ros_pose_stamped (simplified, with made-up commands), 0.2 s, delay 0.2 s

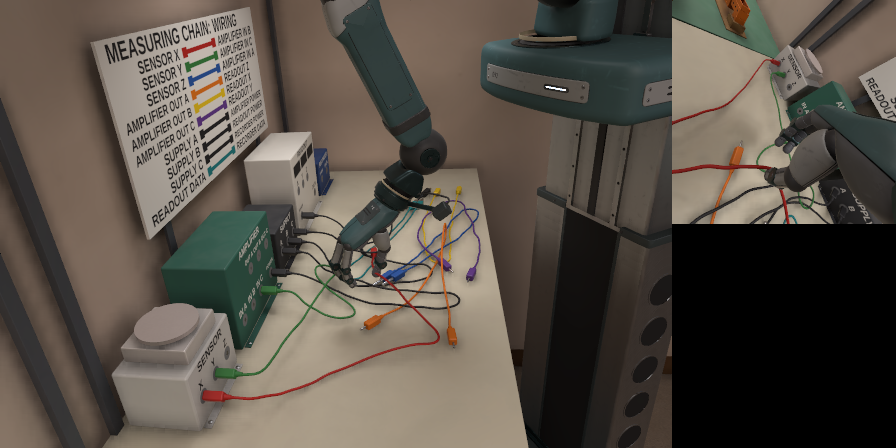R 385 -62 93, -1 -14 -99, 100 -2 0, 33, tips 15 23 124, 24 71 126, 6 71 125. Base. Camera 659 647 567, -28 -85 -44, -93 35 -9
pose: {position: {x: 0.3848, y: -0.0617, z: 0.0927}, orientation: {x: 0.714, y: 0.697, z: -0.051, w: 0.049}}
gripper: {position: 0.0328}
thumb: {thumb_x: 0.0148, thumb_y: 0.0228, thumb_z: 0.1242}
index: {index_x: 0.0239, index_y: 0.0705, index_z: 0.1257}
middle: {middle_x: 0.0062, middle_y: 0.0707, middle_z: 0.1250}
base: {forward: 0.0000, left: 0.0000, turn_left: 0.000}

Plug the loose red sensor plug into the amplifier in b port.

pose: {position: {x: 0.3739, y: -0.1371, z: 0.1224}, orientation: {x: 0.787, y: 0.613, z: -0.056, w: 0.042}}
gripper: {position: 0.0331}
thumb: {thumb_x: 0.0149, thumb_y: 0.0224, thumb_z: 0.1242}
index: {index_x: 0.0239, index_y: 0.0706, index_z: 0.1257}
middle: {middle_x: 0.0066, middle_y: 0.0701, middle_z: 0.1250}
base: {forward: 0.0001, left: 0.0000, turn_left: 0.000}
